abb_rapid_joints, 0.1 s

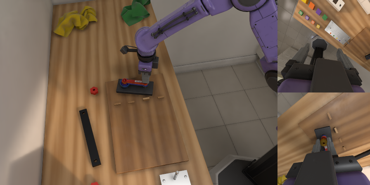R joints 168 36 -49 99 -2 -55 -165, 319 -625 98, 0 0 -100, 71 71 0, 24. L joints 141 -8 46 53 15 -114 78, 525 -21 346, 0 0 -100, 0 -100 0, 94. Torso joints 755. Base. Camera 681 -154 848, -32 -47 -82, -81 59 -2
T_ROB_R: MoveAbsJ [167.8,35.7,-48.6,98.6,-2.5,-55.1,-165.0], vmax, fine, tool0;
T_ROB_R: g_MoveTo 23.8;
T_ROB_L: MoveAbsJ [141.1,-7.8,45.7,52.9,15.5,-114.0,78.0], vmax, fine, tool0;
T_ROB_L: g_MoveTo 94.0;
Set_torso [754.9];
Set_base [0.0,0.0,0.0];

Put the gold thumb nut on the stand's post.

T_ROB_R: MoveAbsJ [167.1,36.4,-48.1,97.5,-2.5,-55.2,-165.0], vmax, fine, tool0;
T_ROB_R: g_MoveTo 0.5;
T_ROB_L: MoveAbsJ [141.1,-7.7,45.7,52.9,15.5,-114.0,78.0], vmax, fine, tool0;
Set_base [0.2,0.0,0.0];
